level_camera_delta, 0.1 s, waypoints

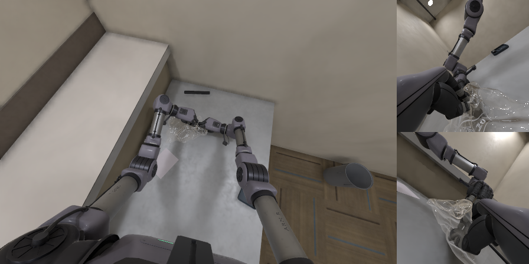R 12 778 327, -65 73 20, -69 -68 23, 14, tips 16 30 124, 22 61 125, 5 57 126, -12 42 56, -28 40 51. L -25 718 325, 40 91 -8, -89 41 19, 0, tips 15 -35 124, 21 -49 125, 5 -46 125, -12 -43 56, -28 -40 51. Base. Camera 810, 0 93 36, 100 0 0

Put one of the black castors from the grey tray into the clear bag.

R500500500500500500521t499492500i501510500m500515498r500497509l501497508 L500501500500500500500t502482493i499509496m500507496r500500500l500501501 B501499500
